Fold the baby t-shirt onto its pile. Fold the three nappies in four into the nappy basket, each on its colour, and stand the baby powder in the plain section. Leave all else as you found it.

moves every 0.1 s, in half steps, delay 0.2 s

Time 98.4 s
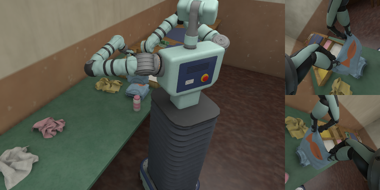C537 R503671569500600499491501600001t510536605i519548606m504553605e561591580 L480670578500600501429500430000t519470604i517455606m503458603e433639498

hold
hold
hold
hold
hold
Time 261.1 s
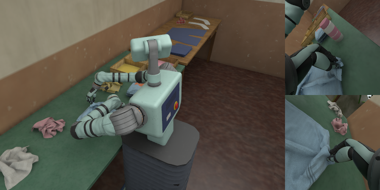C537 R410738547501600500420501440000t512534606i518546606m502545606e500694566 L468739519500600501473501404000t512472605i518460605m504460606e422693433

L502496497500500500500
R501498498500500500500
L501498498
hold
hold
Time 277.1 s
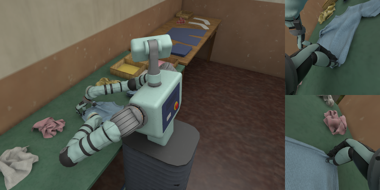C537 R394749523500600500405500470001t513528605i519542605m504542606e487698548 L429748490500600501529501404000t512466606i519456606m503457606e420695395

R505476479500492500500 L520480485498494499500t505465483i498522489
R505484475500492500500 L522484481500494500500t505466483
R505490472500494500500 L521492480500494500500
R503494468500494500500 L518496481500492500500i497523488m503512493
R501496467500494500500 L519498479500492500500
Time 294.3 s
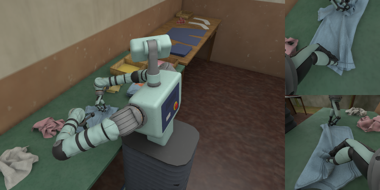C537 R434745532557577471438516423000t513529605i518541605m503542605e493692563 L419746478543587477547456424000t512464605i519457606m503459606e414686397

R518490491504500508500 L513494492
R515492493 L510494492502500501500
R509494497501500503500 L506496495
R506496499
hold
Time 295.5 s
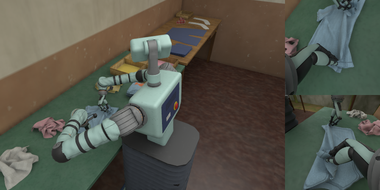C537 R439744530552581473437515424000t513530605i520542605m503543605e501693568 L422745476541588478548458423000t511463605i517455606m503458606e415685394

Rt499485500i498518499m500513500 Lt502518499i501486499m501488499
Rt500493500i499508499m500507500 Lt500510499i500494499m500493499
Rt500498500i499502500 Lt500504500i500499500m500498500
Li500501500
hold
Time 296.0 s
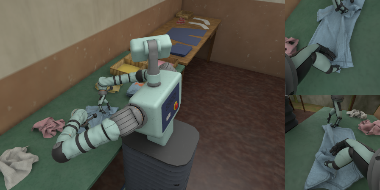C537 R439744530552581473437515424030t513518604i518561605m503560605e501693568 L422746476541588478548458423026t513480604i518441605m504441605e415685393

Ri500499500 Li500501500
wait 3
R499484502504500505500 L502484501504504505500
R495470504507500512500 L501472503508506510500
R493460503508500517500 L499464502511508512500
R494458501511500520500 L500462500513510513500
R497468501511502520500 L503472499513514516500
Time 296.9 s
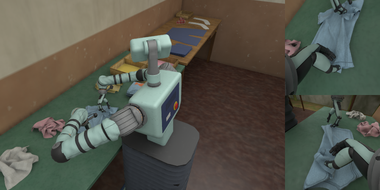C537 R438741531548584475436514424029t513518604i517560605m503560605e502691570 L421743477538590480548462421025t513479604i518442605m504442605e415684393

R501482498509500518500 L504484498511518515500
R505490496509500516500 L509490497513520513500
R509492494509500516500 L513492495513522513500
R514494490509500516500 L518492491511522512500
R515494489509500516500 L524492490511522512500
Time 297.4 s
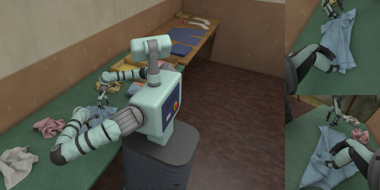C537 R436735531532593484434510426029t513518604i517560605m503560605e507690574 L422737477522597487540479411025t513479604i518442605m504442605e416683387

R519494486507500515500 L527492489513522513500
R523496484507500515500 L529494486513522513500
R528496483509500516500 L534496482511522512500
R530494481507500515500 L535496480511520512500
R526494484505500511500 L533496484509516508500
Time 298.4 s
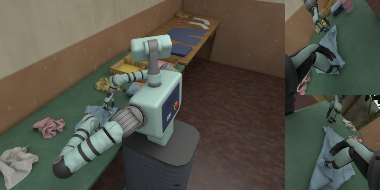C537 R446734525509600496433503426029t513518604i517560605m503560605e521693577 L434735471499600501509501400025t513479604i518442605m504442605e422685375

R502498497
R510502492502500504500 L510502500
R518508488503500507500 L520510499500502500500
R524514483503502507500 L529518500500504500500
R529520479504500508500 L529526500498504499500
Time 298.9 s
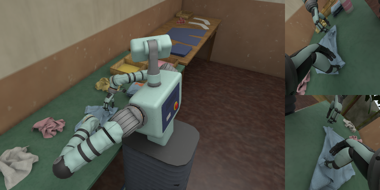C537 R446734524508600497433503426029t513518604i517560605m503560605e522693577 L434736471499600501509501400025t513479604i518442605m504442605e422686375

R522526481504500508500 L524532500498504499500
R513530487503500507500 L520536499
R507530490502500504500 L513532499
R502526494 L504526501
R488514504 L487514508
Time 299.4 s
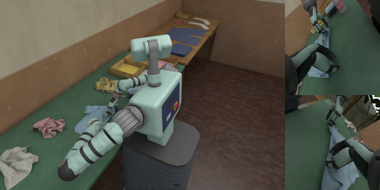C537 R451741520501600500432500427029t513518604i517560605m503560605e529699575 L441744471500600500505500400025t513479604i518442605m504442605e426693376

R474504514 L471502514
R465500520 L463494518
R459498521 L461492522
R462496520 L462490520
R464496521 L467490516
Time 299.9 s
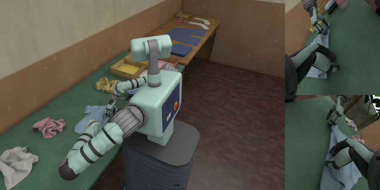C537 R448745522501600500432501426029t513518604i517560605m503560605e526700573 L437748474500600500505500400025t513479604i518442605m504442605e425693379

R463496518 L468490515
R463496518e471502490 L467490513
R465496520 L464492514
R466496518500502500500 L463496516
R466496518 L462496517
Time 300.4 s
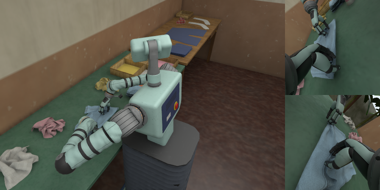C537 R435745528501600500432501426029t513518604i517560605m503560605e518699572 L426746479500600500505500400025t513479604i518442605m504442605e421690383

R468498515 L462496517
R469498517501504503500 L463496516
R469498517 L463498516
R467498516 L464498514
R468498515502504501500 L465496512
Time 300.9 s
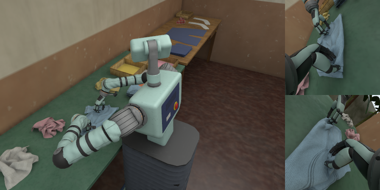C537 R426745533501600500431500428029t513518604i517560605m503560605e510698570 L415746484500600500505500400025t513479604i518442605m504442605e417687388

R469494513500510500500 L466492511502496501500
R471486514500514500500 L469486510502490501500
R472476512502516501500 L472478510500488500500
R470470511502518501500 L474472509500488500500
R470468511500518500500 L476468510501486503500
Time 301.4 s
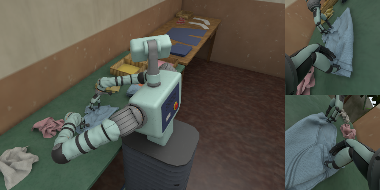C537 R416745537501600500426500432029t513518604i517560605m503560605e504696567 L405745487500600501509501400025t513479604i518442605m504442605e415685392

R469468510500520500500 L474468509499484502500
R469470510502524501500 L476472510500480500500
R469474510502524501500 L478474511502476501500
R476478507502520501500 L483478508500480500500
R485484504500514500500 L489484505500486500500
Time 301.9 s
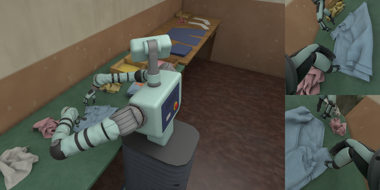C537 R407737540501600500415501448029t513518604i517560605m503560605e498692567 L397737490500600500523500403025t513479604i518442605m504442605e413682395

R494490501
L502494501
hold
L503496499
R501498498
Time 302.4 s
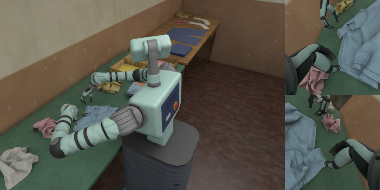C537 R403734542501600500410501457029t513518604i517560605m503560605e495690566 L394734491500600501534501406025t513479604i518442605m504442605e412681396

R500506500501494503500
R500516500501488503500
R501526498500480500500
R501532498500474500500
R498534499500474500500
R499534497500474500500
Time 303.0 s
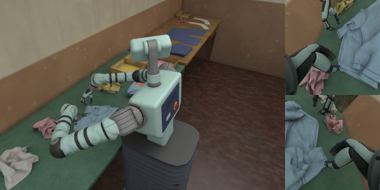C537 R403738542500600500414500449029t513518604i517560605m503560605e494691564 L394734491500600501534501406025t513479604i518442605m504442605e412681396

R501526498500480500500
R503516499500486500500
R503506499
hold
R503496499502500501500
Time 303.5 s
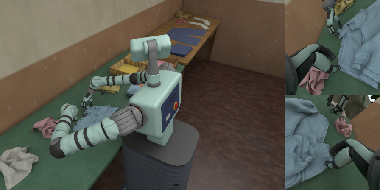C537 R402747541501600500427500432029t513518604i517560605m503560605e490693559 L394734491500600501534501406025t513479604i518442605m504442605e412681396

hold
hold
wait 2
R504496501
hold
hold
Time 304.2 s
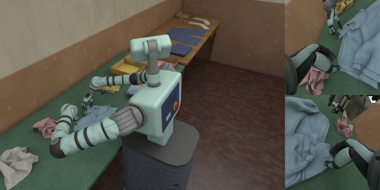C537 R402747542500600500427500432029t513518604i517560605m503560605e490693559 L394734491500600501534501406025t513479604i518442605m504442605e412681396

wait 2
R503500499
R503502499
R503502499
R501500498
R501502498
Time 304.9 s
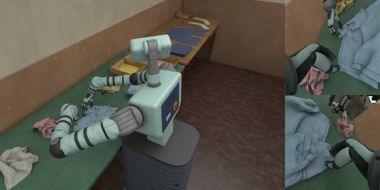C537 R403748542500600500427500432029t513518604i517560605m503560605e490694559 L394734491500600501534501406025t513479604i518442605m504442605e412681396

R503502499
R503502499
R503502499
hold
hold
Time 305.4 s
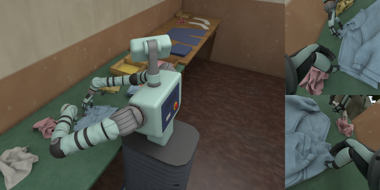C537 R402749542500600500427500432029t513518604i517560605m503560605e490694558 L394734491500600501534501406025t513479604i518442605m504442605e412681396

hold
R503502499t500504500i500495500m500495500
hold
hold
Rt500504500i500495500m500496500
Rt500504500i500495500m500496500
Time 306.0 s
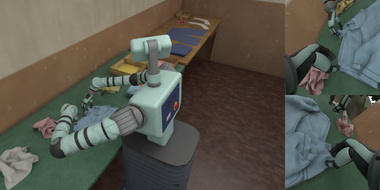C537 R402749542500600500427500432023t513521604i517556605m503556605e490694558 L394734491500600501534501406025t513479604i518442605m504442605e412681396

Rm500496500
Rt500504500i500495500m500496500
Rt500504500i500495500m500496500
Rt500504500i500495500m500496500
Rt500504500i500495500m500496500
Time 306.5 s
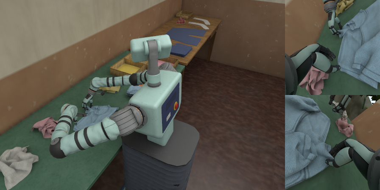C537 R402749542500600500427500432013t513525604i517550605m503551605e490694558 L394734491500600501534501406025t513479604i518442605m504442605e412681396

R504500501t500504500i500494500m500496500
Rt500505500i500494500m500496500
R503502499t500505500i500494499m500495500
Rt500505500i500494498m500495500
Rt500502499m500495500
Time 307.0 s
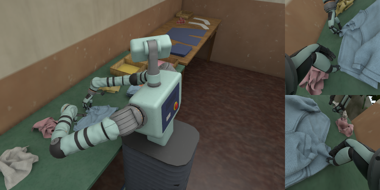C537 R402749542500600500427500432003t513529605i517544606m503545605e490694558 L394734491500600501534501406025t513479604i518442605m504442605e412681396

Rt500502499i500497499m500494499
Rt500507498i500496499m501498499
Rt501512497i499493498m501498498
Rt501515496i499491497m501498498
hold
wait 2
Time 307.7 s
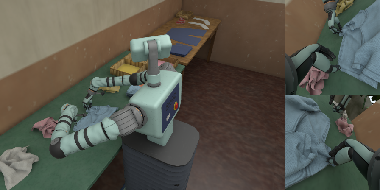C537 R402749542500600500427500432001t513529605i518542606m504543606e490694558 L394734491500600501534501406025t513479604i518442605m504442605e412681396

R504492498502500504500t502521492i498487494m500493496
R508484496504498508500t503530486i497481491m501490495
R513476495507496515500t504533484i497480489m501489494
R517470492509496518500i498480489
R521468490509498518500
R522470489509498518500
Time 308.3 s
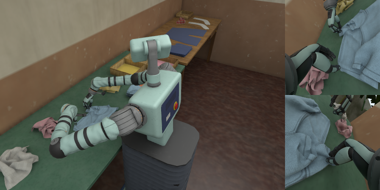C537 R403746541494600504428498431000t513529605i517541605m506543606e494695561 L394735491500600501534501406025t513479604i518442605m504442605e412681396

R525476485509498518500
R527480485510498517500
R530484484510498517500
R532488485509498518500
R532492485509496518500
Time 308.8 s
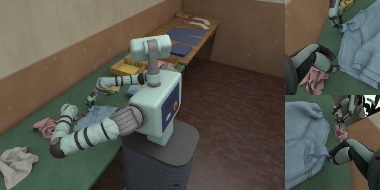C537 R409739538477596513430493429000t513530605i518543606m502543606e505698567 L394734491500600501534501406025t513479604i518442605m504442605e412681396

R532498485512496518500
R528504483510498517500
R527506482509498518500
R525510485511498520500
R521512490512498518500
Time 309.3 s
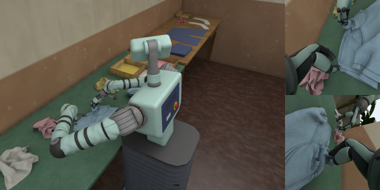C537 R416738535460589522433488426000t513530605i518543606m502543606e517704568 L394734491500600501534501406025t513479604i518442605m504442605e412681396

R517516492510498517500
R513516492510498517500
R509514494510500514500
R505510496506500509500
R505510496502500504500
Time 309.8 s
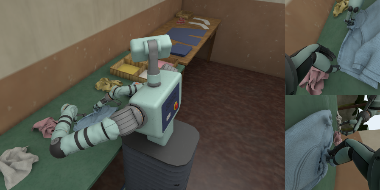C537 R420742532445578529437485424000t513530605i518543606m502543606e527711563 L394734491500600501534501406025t513479604i518442605m504442605e412681396

R501496503500500500500
L501496503
hold
hold
hold
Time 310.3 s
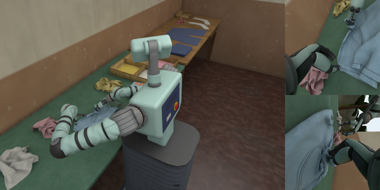C537 R421742532443576531437484424000t513530605i518543606m502543606e528712562 L394734491500600501534501406025t513479604i518442605m504442605e412681396

R500494500497500498500
R499490502495500494500
R501486503495500489500
R502488501492500487500
R500490500492500487500
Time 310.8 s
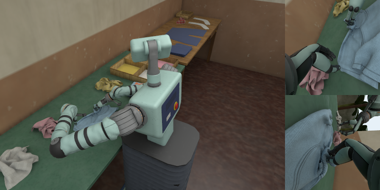C537 R420741533446579529437485424000t513530605i518543606m502543606e527711563 L394734492500600501534501406025t513479604i518442605m504442605e412681396

R500494500493500485500
R500496500491500484500
R499496502491500484500
R500496500493500485500
R500496500493500485500
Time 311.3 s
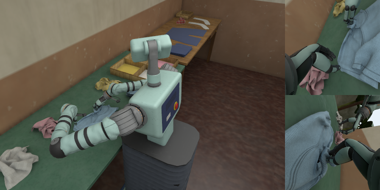C537 R420740533457587523435488425000t513530605i518543606m502543606e522707567 L394734491500600501534501406025t513479604i518442605m504442605e412681396

R500496500493500485500
R501496498490498486500
R501496498490500486500
R501496498493500485500
R500496500493500485500
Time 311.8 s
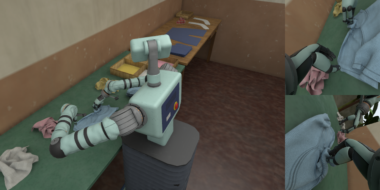C537 R420740533469594516434491426000t513530605i518543606m502543606e517702569 L394734491500600501534501406025t513479604i518442605m504442605e412681396

R500496500492500487500
R503496499493500488500
R503496499496500492500
hold
hold
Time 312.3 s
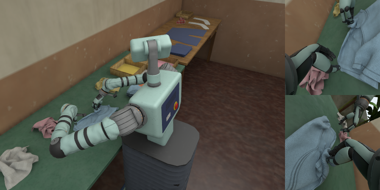C537 R420740532481598510433495426000t513530605i518543606m502543606e512698571 L394734491500600501534501406025t513479604i518442605m504442605e412681396

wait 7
R505494496
R510492492502500501500
R514494490
R516494487503498502500
R516494487
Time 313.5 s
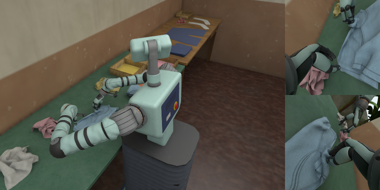C537 R422740531481598510433495426000t513530605i518543606m502543606e512698571 L394734491500600501534501406025t513479604i518442605m504442605e412681396

R516496487502500504500
R513500487
R513504487501500503500
R513506487501500503500
R513510487502500504500
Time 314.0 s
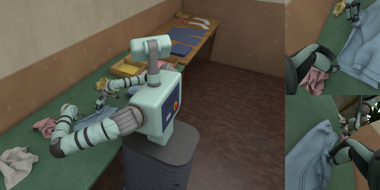C537 R425740528479597512433494426000t513530605i518543606m502543606e515699571 L394734491500600501534501406025t513479604i518442605m504442605e412681396

R511508491
R507504493
R505502496
hold
hold
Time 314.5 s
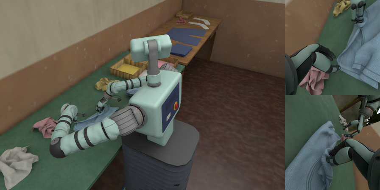C537 R428742526477596513433494426000t513530605i518543606m502543606e518702570 L394734491500600501534501406025t513479604i518442605m504442605e412681396

hold
R497490505499500497500
R488480511499500494500
R480474515496500492500
R473474518492500490500
R469480520493502488500
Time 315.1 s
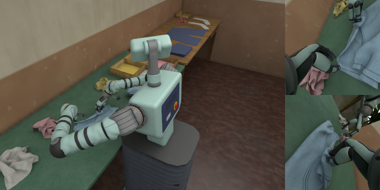C537 R426740528480597512433495426000t513530605i518543606m502543606e516700571 L394734491500600501534501406025t513479604i518442605m504442605e412681396

R468488519495504489500
R465496522494506491500
R464498524494506491500
R463500523494506491500
R465502522494508491500
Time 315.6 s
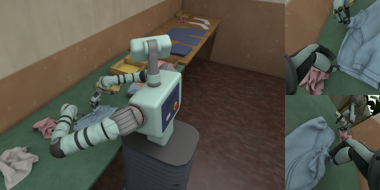C537 R417737533490599506430497428000t513530605i518543606m502543606e507694571 L394734491500600501534501406025t513479604i518442605m504442605e412681396

R468506519496510492500
R469510517496510495500
R472518517498512496500
R473524515498514496500
R475526515499514497500
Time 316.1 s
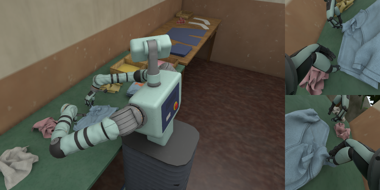C537 R407740539499600501425500434000t513530605i518543606m502543606e497692566 L394734491500600501534501406025t513479604i518442605m504442605e412681396

R478524514500514500500
R485520511500512500500
R491512506502508501500
R498504503
hold
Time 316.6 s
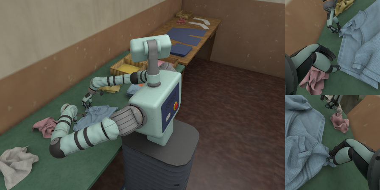C537 R401747543501600500417501444000t513530605i518543606m502543606e491693560 L394734491500600501534501406025t513479604i518442605m504442605e412681396

hold
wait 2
Rt503528487i497481491m502491495
Rt502514494i499494497m501501498
Rt500497499i499510500m501510499
Rt500491499i499514500m499513499
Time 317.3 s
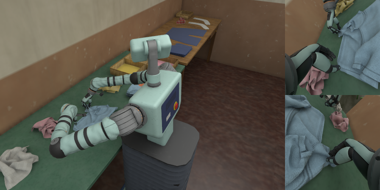C537 R401748543500600500417501444000t513530605i518543606m504543606e491693560 L394734491500600501534501406025t513479604i518442605m504442605e412681396

Rt500488500i499517500m500514500
Ri500511499m500508500
R501496498t500496500i500504499m500503500
hold
Ri500499500
